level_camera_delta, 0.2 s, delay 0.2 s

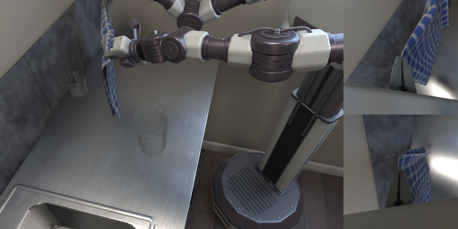R -273 553 1024, -58 81 6, 80 57 18, 2. L -214 550 715, -79 45 43, 59 75 30, 2. Camera 869, 0 76 64, 100 0 0

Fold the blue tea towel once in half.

R520547508499500498498 L521547503499500495503
